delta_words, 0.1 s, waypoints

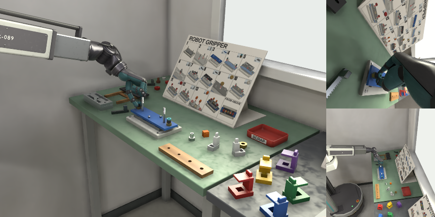R -93 470 1202, 11 87 -48, 98 0 22, 0, tips 11 38 122, 16 60 122, 7 33 70, -8 29 65, -17 31 57. Base. Camera 529, 0 38 93, 100 0 0

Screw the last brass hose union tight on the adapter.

R away 3 cw 36t505505498i499500500m500500505r499501502l501500505 B500500500
